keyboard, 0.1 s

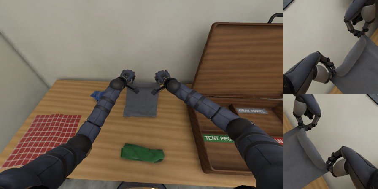R 116 548 581, 2 87 50, -39 -45 80, 0, tips 16 40 123, 24 53 125, 6 53 124, -10 43 56, -22 41 51. L -70 548 590, 3 87 50, -38 47 -80, 0, tips 15 -39 123, 24 -53 125, 7 -54 125, -10 -43 56, -22 -42 51. Base. Head 0 50. Camera 771, 0 77 64, 100 0 0

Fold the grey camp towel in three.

R> d1 f7 w7 L> d1 f7 w6
